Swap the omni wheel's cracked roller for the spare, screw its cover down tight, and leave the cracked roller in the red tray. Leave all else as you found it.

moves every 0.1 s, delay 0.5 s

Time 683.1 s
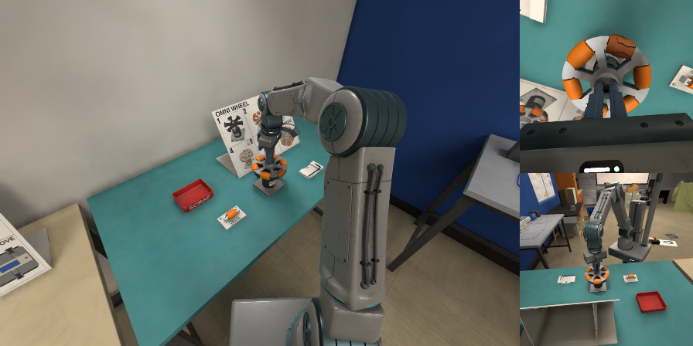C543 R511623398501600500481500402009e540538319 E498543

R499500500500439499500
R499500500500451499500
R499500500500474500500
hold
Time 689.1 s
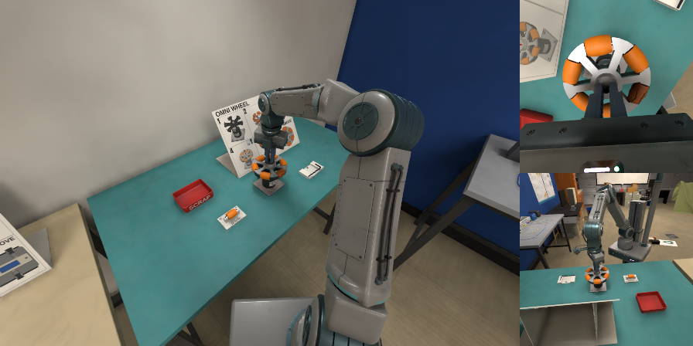C543 R510623398500600500596500472008e549541322 E498543

R499500499500538501510
R499500499500557501500
R500500499500564501500
R500500500500565501500
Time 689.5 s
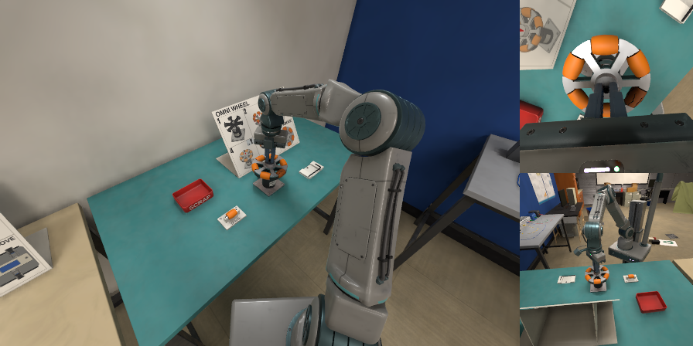C543 R511623398500600500597500475008e549541322 E498543

R501500500500565500500
R501499500500565500500
R499500500500564501500
R499500500500564501500
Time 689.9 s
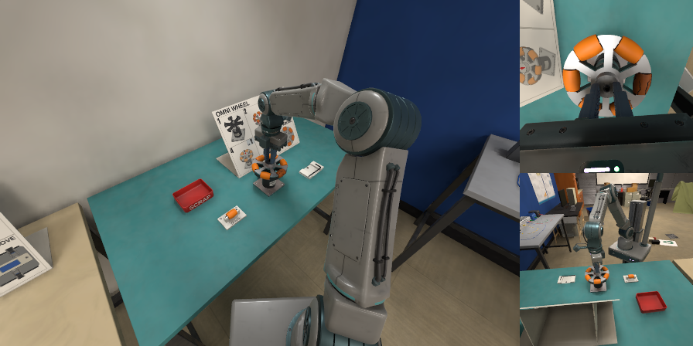C542 R510623398500600500561500421018e545539320 E498543

R500500500500564501500
R500500500500565500500
R500500500500565500500
R500500500500565501500
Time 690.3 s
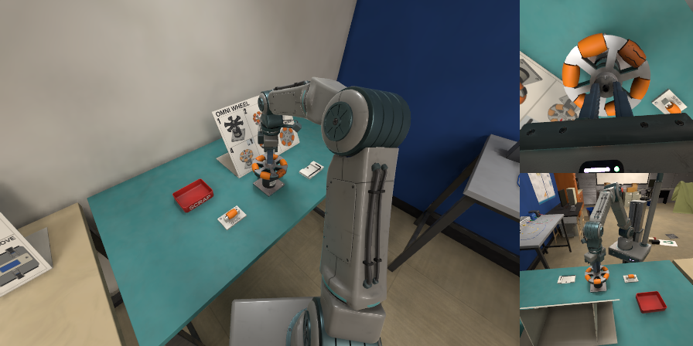C542 R510623398500600500476500403018e539537319 E498543

R501500500500564501500
R501500500500564501500
R500500500500565500500
R499500500500565500500
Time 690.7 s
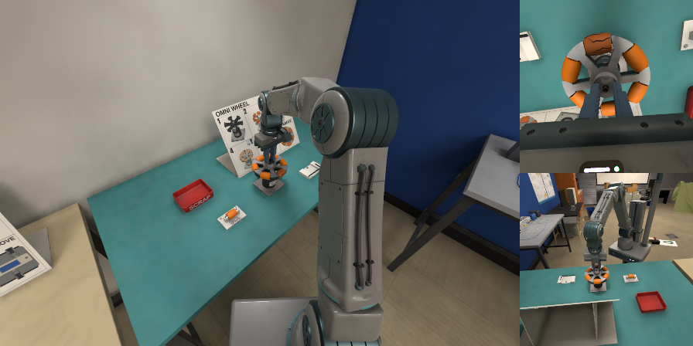C542 R510623398500600500409500458018e533536317 E498543

R499500500500565501500
R500500500501564501500
R501500499500564501500
R500500499500564501500
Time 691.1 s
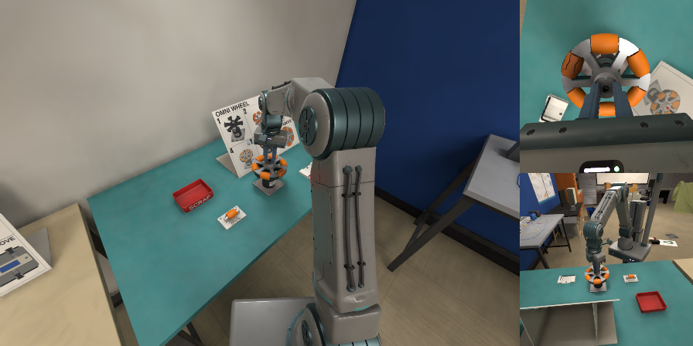C543 R510623398500600500411500545018e528536316 E498543

R500500500500565500500e491501499
R500500500500565500500
R500500500500565501500
R500500500500538500482
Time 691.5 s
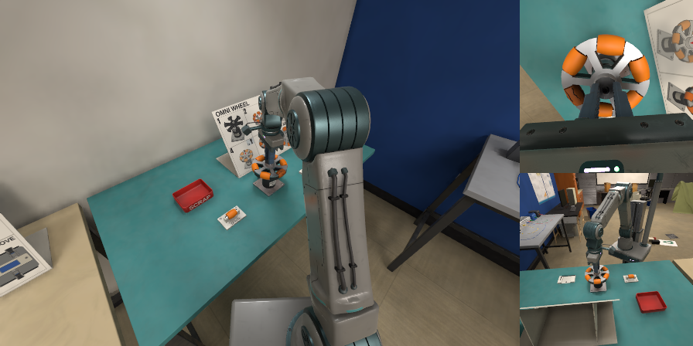C542 R510623398500600500480500598018e523536315 E498543

R500500500500490500500
R500500500500451500500
R499500499500436500500
R499500499500435499500
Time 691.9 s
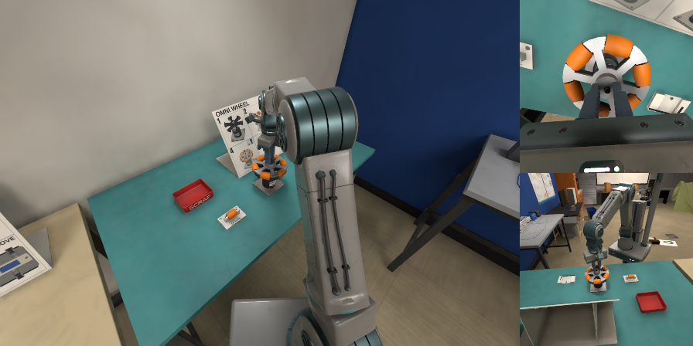C542 R510623398500600500564500577018e519536314 E498543

R499500500500435499500
R500500500500435499500
R500500500500435500500
R500500500500435500500
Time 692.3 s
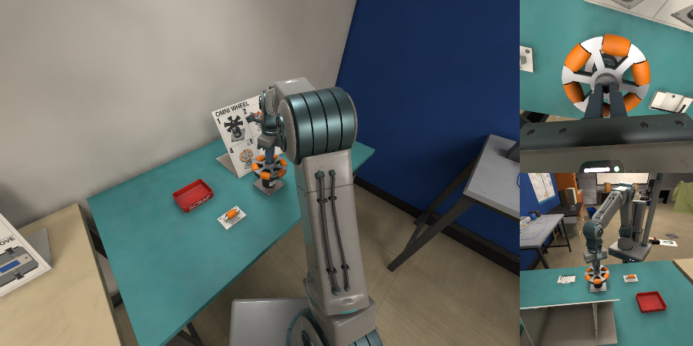C543 R510623398500600500528500596008e522536315 E498543

R499500500500435499500
R499500500500436499500
R499500500500436499500
R499500500499435500500
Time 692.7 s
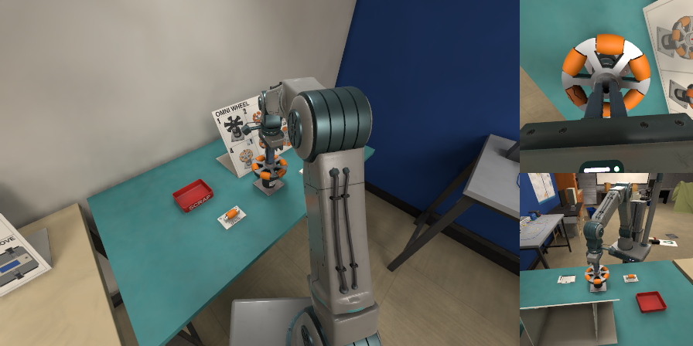C542 R510623398500600500442500581008e526536316 E498543

R499500500499435499500
R499500500500435499500
R499500500500435500500
R499500500500435500500
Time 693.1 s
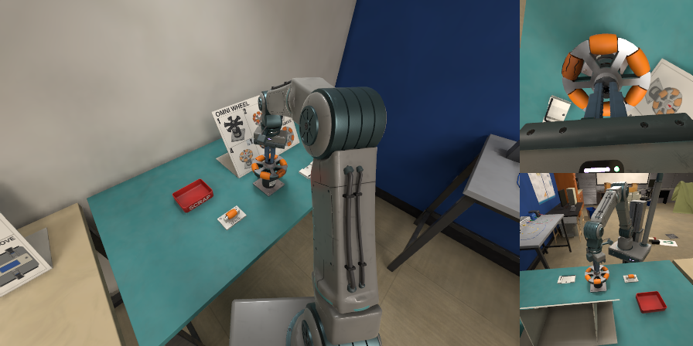C542 R510623398500600500400500506008e531536316 E498543

R499500500500436499500
R498500500500436499500e516505505
R498500500499435499500
R498500500499435500500
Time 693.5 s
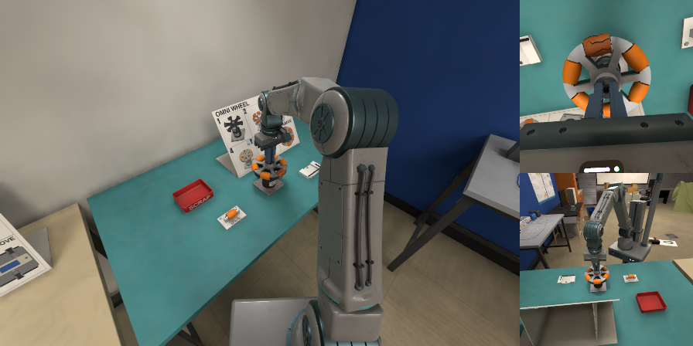C542 R511623398500600500434500425009e536537318 E498543

R499500500500435500500
R499500500500435500500
R499500499499436500500
R499500499499449500500
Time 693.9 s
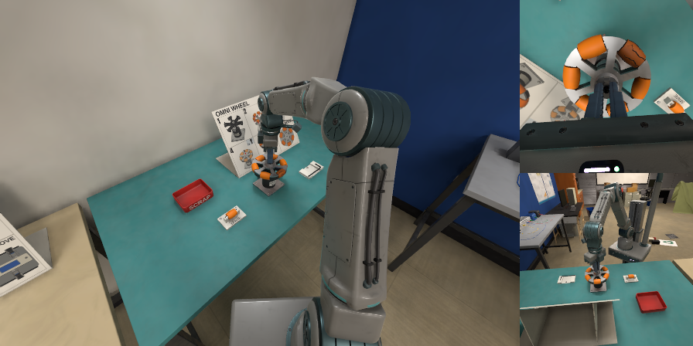C543 R510622398501600500517500401008e542538319 E498543

R499500499500473500500
R499500499500492500500
hold
hold
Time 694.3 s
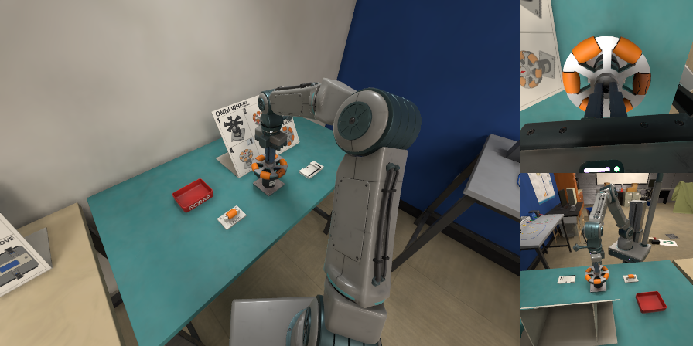C543 R510622398501600500588500452008e548540321 E498543

R499500499500525501514
R499500499500550501510
R499500500500564501500
R500500500500565501500
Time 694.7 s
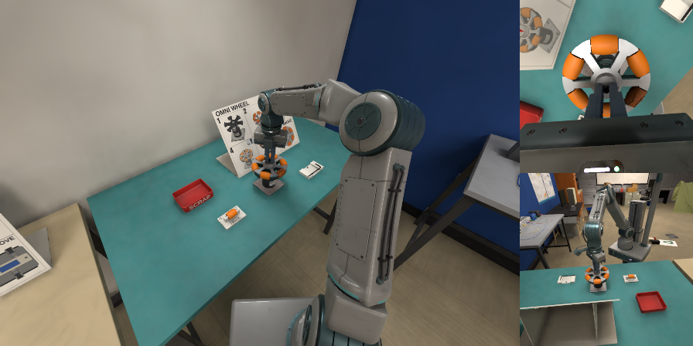C543 R510622398500600500597500475008e549541322 E498543

R501500500500565501500
R500500500500565500500
R500500500500565500500
R500500500500565501500
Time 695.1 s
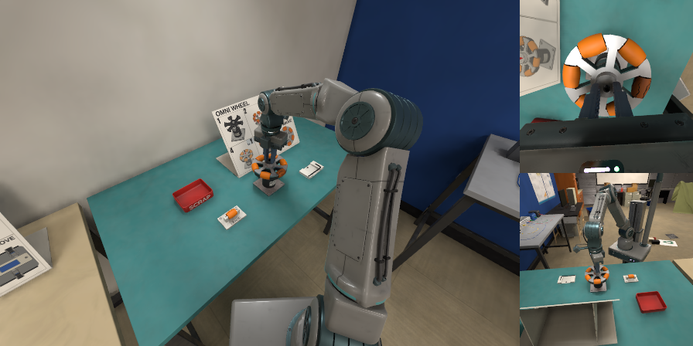C542 R510622398500600500570500429018e546539321 E498543

R500499500500564501500
R500500500500564501500
R500501500500564501500
R500500499500565501500
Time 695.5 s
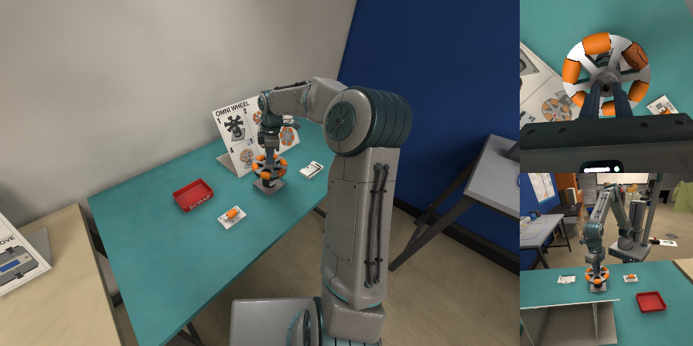C543 R510623398500600500487500401018e539537319 E498543

R500499500500565500500
R500500500500565500500
R500500500500564501500
R501500500500564501500
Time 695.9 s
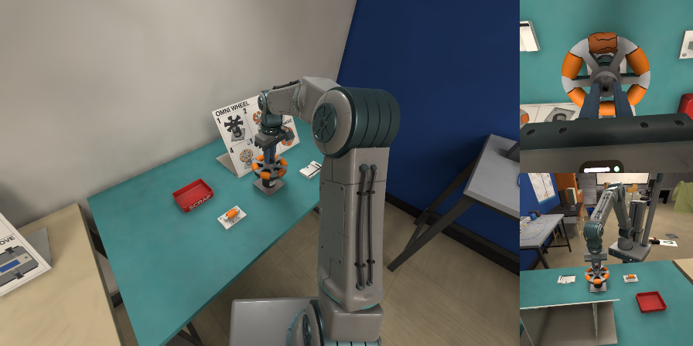C543 R510623398500600500414500448018e534536317 E498543

R500500500500564501500
R500500500500565501500
R500500500500565501500
R500500500500565500500
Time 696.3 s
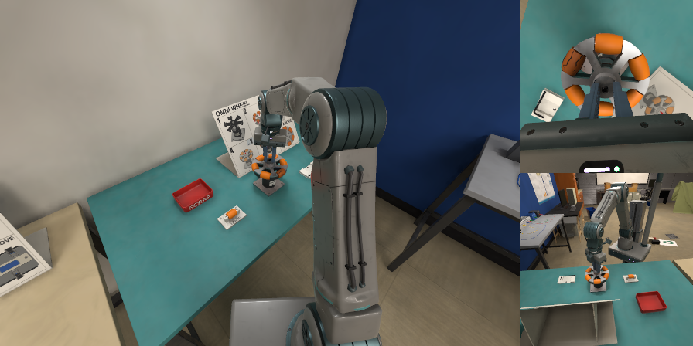C543 R510623398500600500406500535018e529536316 E498543

R500501500500564500500
R500500500500564500500
R500500499500565501500
R500500500500557501482
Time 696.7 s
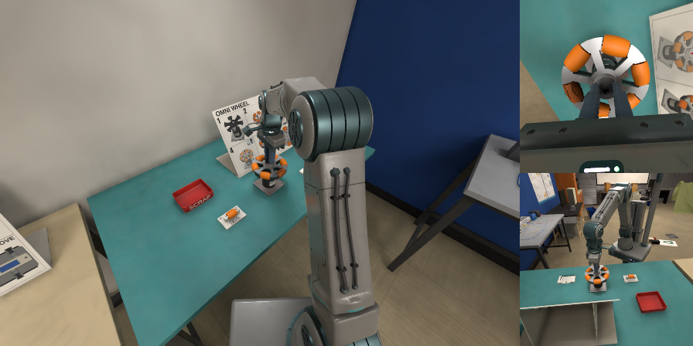C542 R510622398500600500469500595018e524536315 E498543

R500500500500515500500e501499500
R501500500500468499500
R501500500500441499500
R500500500500436500500
